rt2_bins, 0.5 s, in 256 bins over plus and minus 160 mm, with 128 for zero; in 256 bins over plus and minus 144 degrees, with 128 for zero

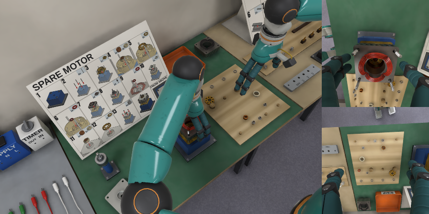R 433 -266 173, 1 0 -100, 24 97 0, 126, tips 0 -75 145, 12 74 147, -12 74 147. L 523 -47 104, -1 -1 -100, 97 -25 0, 100, tips 0 59 145, 12 -58 147, -12 -58 147. Base. Camera 277 262 778, 44 -36 -82, -75 -65 -11

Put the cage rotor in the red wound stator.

0 128 128 128 128 128 128 0 128 128 128 128 128 128 128 128 128 128 128 176 128 128 128 52 128 128 128 128 128 128 128 128 128 128 128 128
